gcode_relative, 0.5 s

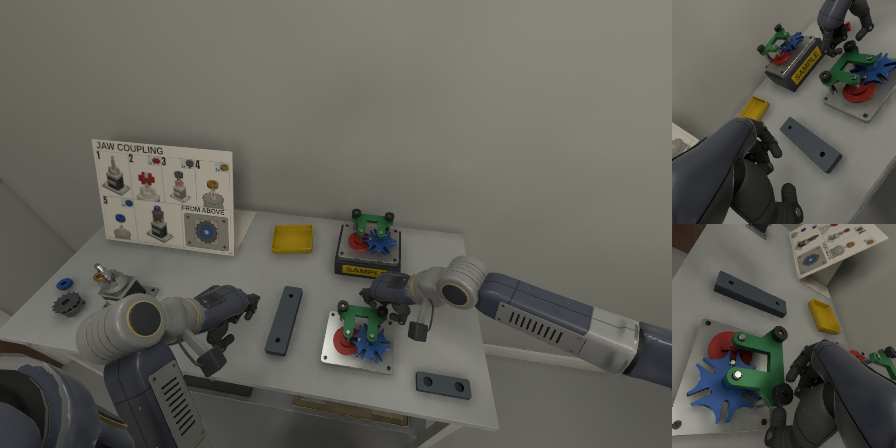R 441 -42 70, 0 0 -100, 42 91 0, 19, tips 17 23 107, 17 71 108, 6 43 74, -10 40 66, -22 40 59. L 322 234 143, 0 0 -100, -94 34 0, 20, tips 17 -22 106, 17 -71 108, 6 -44 74, -10 -40 66, -21 -39 59. Base. Camera 113 12 684, 69 11 -72, 16 -99 0

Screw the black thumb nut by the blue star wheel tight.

T1 G91 G1 X0.4 Y-0.3 Z0.2 A0.0 B0.0 C0.0 S0.0
T1 M100 (thumb) 0.5 9.7 -4.2
T1 M100 (index) 2.1 -13.1 -5.4
T1 M100 (middle) 0.0 0.0 -1.8
T1 M100 (ring) 0.0 0.0 -2.1
T1 M100 (little) 0.9 0.0 -2.1
T2 G91 G1 X0.0 Y-0.1 Z-0.3 A0.0 B0.0 C0.0 S20.6
